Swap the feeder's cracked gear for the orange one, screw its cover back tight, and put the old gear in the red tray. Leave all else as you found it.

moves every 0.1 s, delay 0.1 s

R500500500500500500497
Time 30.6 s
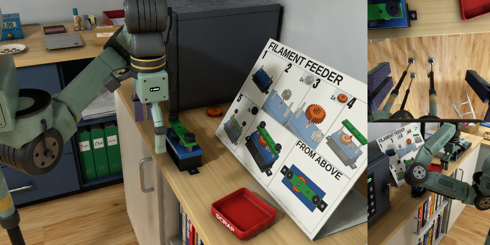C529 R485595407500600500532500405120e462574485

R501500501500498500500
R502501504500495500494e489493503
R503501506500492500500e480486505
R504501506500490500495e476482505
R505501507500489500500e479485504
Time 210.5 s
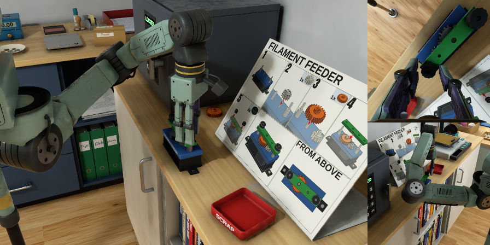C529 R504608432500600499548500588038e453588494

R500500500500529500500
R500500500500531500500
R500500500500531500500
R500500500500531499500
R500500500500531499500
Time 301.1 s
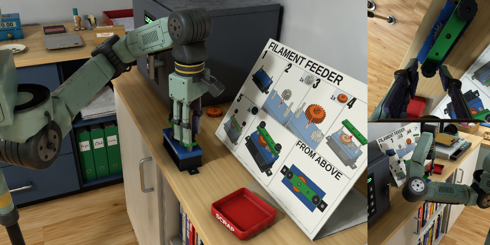C529 R504607432500600499562500579038e450584495

hold
R500500500500501500500
R500500500500510500500
R500500500500522500500
R501500500500529500500
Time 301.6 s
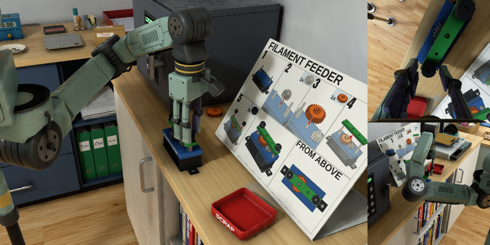C529 R504607432500600499567500575038e451584495

R500500500500531500500
R500501499500530500500
R500500499501530500500
R500500500501531500500
R500500500500530500500
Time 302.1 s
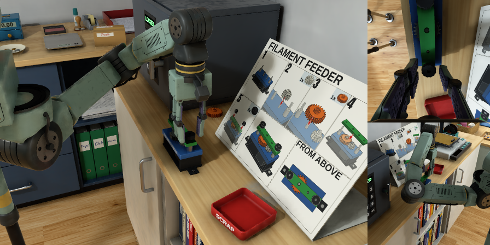C529 R504607432500600499596500527038e454589494

R500500501500530500500
R500500500500520500500
R500500500500508500500
hold
R500500500500500500500
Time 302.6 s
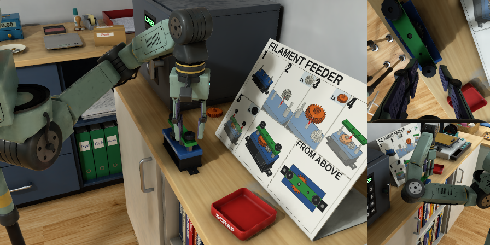C529 R504607432500600500599500487038e454589494

hold
hold
hold
R500500500500500500462
hold
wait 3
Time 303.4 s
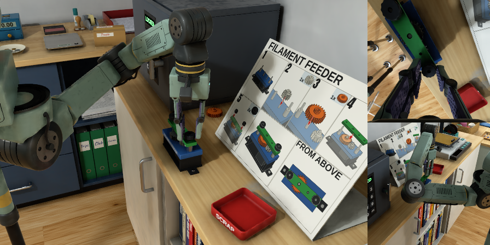C529 R504607432500600500599500487025e454589494

hold
hold
hold
hold
hold
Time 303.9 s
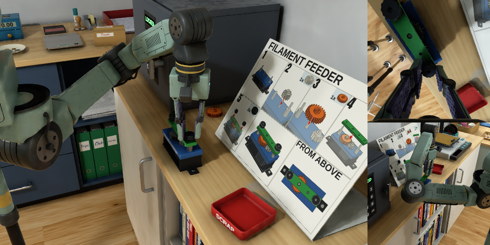C529 R504607432500600500599500487024e454589494

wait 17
R500499500
Re496494501
R500498500
Re495492501
hold
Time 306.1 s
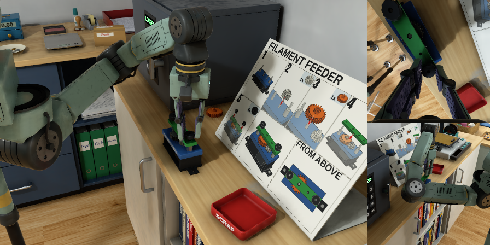C529 R504607432500600500599500487024e453587494

Re495492500
R500499500
Re495492500
Re494491500
R500499500
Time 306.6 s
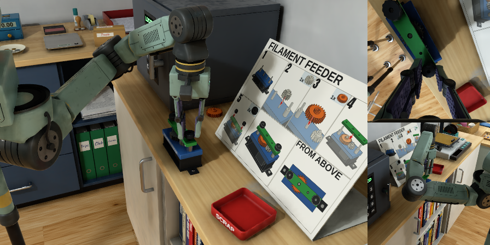C529 R504606432500600500599500487024e451583494

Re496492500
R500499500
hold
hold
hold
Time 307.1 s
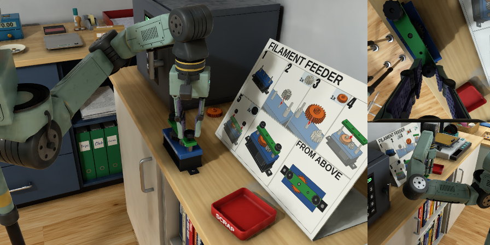C529 R504606432500600500599500487024e449580494

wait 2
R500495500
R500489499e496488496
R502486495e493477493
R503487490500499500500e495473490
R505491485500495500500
